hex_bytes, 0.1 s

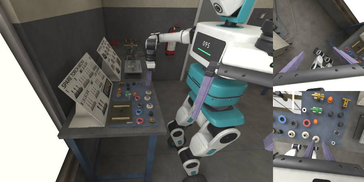R 86 456 730, 0 100 0, -5 0 100, 33. L 205 220 173, 0 100 0, -84 0 55, 128. Base. Camera 542, 0 59 81, 100 -1 0

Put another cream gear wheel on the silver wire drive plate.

7F07CE8A9800800800BE3800800800800800800000800800800
